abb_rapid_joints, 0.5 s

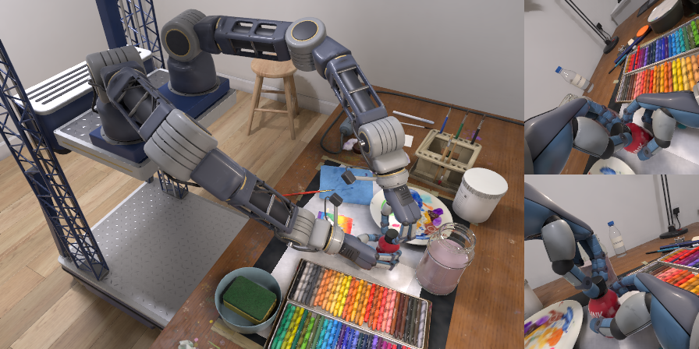R joints 30 83 38 85 -30 -41 51, 897 -94 38, 55 76 -34, 81 -58 1, 39, tips 13 13 104, 21 64 105, 5 65 105, -9 36 47. L joints 9 82 65 57 101 -37 -163, 899 -92 85, 1 0 -100, -85 53 -1, 18, tips 21 -23 104, 20 -54 105, 5 -53 104, -8 -36 47. Torso joints 524. Camera 914 -693 734, -37 65 -67, 87 49 -1
T_ROB_R: MoveAbsJ [30.3,83.0,38.1,84.8,-30.1,-41.1,50.7], vmax, fine, tool0;
T_ROB_R: g_MoveTo 38.8;
T_ROB_R: Set_thumb [13.5,12.8,104.5];
T_ROB_R: Set_index [20.8,63.7,105.4];
T_ROB_R: Set_middle [4.8,64.7,105.2];
T_ROB_R: Set_ring [-8.8,36.4,47.1];
T_ROB_L: MoveAbsJ [9.3,81.8,64.5,56.7,100.6,-37.2,-162.9], vmax, fine, tool0;
T_ROB_L: g_MoveTo 17.6;
T_ROB_L: Set_thumb [20.8,-23.3,103.8];
T_ROB_L: Set_index [19.9,-54.1,105.5];
T_ROB_L: Set_middle [5.0,-52.8,104.5];
T_ROB_L: Set_ring [-8.5,-36.2,46.6];
Set_torso [524.5];

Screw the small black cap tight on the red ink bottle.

T_ROB_R: MoveAbsJ [30.3,83.3,38.1,84.6,-30.9,-40.6,51.0], vmax, fine, tool0;
T_ROB_R: g_MoveTo 24.2;
T_ROB_R: Set_thumb [12.7,47.7,92.6];
T_ROB_R: Set_index [18.9,46.7,101.4];
T_ROB_R: Set_middle [4.1,46.7,100.2];
T_ROB_R: Set_ring [-8.8,36.5,47.1];
T_ROB_L: MoveAbsJ [9.7,82.7,66.1,55.9,102.2,-38.0,-166.9], vmax, fine, tool0;
T_ROB_L: g_MoveTo 2.5;
T_ROB_L: Set_thumb [12.4,-52.3,90.8];
T_ROB_L: Set_index [17.8,-38.1,99.5];
T_ROB_L: Set_middle [5.0,-40.9,98.5];
T_ROB_L: Set_ring [-8.4,-35.5,46.4];
